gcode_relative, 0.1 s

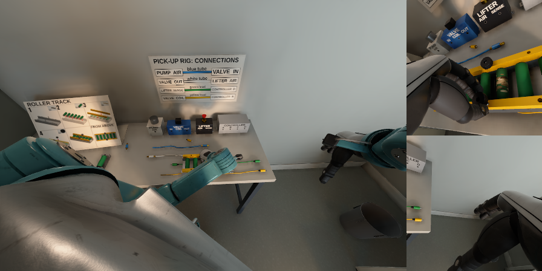R 459 -115 347, 0 0 -100, 100 0 0, 96, tips 15 -12 123, 21 106 124, 4 106 125. L 397 226 82, 0 0 -100, -34 -94 0, 20, tips 15 -29 125, 24 -64 126, 6 -64 126. Base. Head 35 47. Camera 102 46 668, 56 39 -73, 57 -82 0

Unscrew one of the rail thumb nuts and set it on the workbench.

T2 G91 G1 X-3.2 Y7.4 Z8.1 A0.0 B0.0 C-1.7 S5.4
